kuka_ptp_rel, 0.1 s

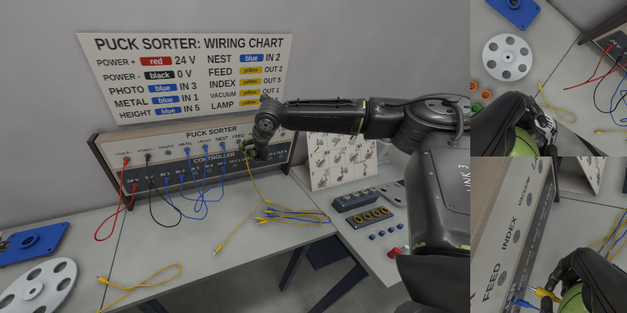R joints 117 44 -117 97 88 -65 162, 587 -207 255, 52 55 -65, 1 -76 -64, 1, tips 17 33 108, 19 53 109, 6 45 63, -10 44 56, -22 42 51. L joints 54 91 -30 117 119 -89 105, 349 299 327, -4 -87 -49, -37 -44 82, 14, tips 17 -26 106, 17 -68 108, 7 -44 74, -10 -40 66, -21 -39 59. Torso joints 475. Base. Head -17 36. Camera 107 -25 609, 77 -24 -59, -29 -96 0

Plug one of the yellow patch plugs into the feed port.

R: PTP_REL {A1 -0.91, A2 -1.21, A3 0.35, A4 -2.35, A5 0.32, A6 0.17, A7 -0.96}
R: GRIP(0.0)
R: SET_index({index_x 0.1, index_y 0.0, index_z 1.0})
